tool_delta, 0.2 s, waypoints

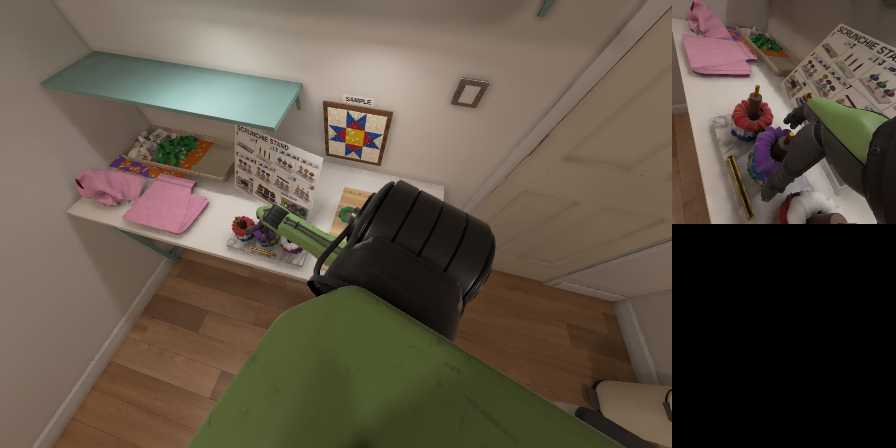R -269 741 407, -23 97 -10, -40 0 92, 96, tips 15 -12 123, 24 106 124, 6 106 125, -10 40 66. Base. Head -58 60. Camera 1611, 0 87 50, 100 0 0

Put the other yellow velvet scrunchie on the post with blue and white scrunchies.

R500500500500500500499t500500501i500500500m500500500r500500500 B500500500 E501500
